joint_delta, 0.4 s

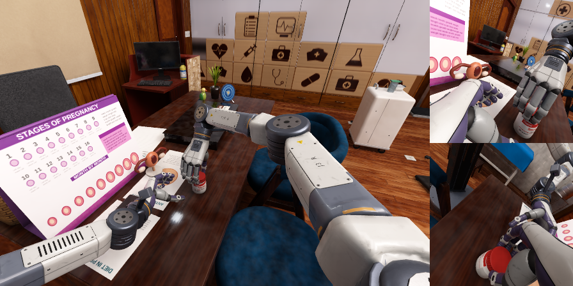R joints 90 36 -103 45 -47 96 65, 601 -300 829, 0 0 -100, -54 84 0, 41, tips 15 19 124, 21 74 125, 4 76 125, -12 69 121, -28 84 109. L joints 76 10 -105 83 164 27 -16, 597 -204 831, 7 -88 -48, -98 4 -22, 77, tips 15 0 125, 21 -93 125, 4 -93 125, -12 -93 122, -27 -91 108. Torso joints 580. Head -34 32. Camera 122 -48 1313, 70 -47 -54, -55 -83 0

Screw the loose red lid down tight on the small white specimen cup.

R508628501692506258801485t504531491i500483496m501488498r500500500 L500498500495501497501500t500500500i500500500m500500500r500501500l499498499
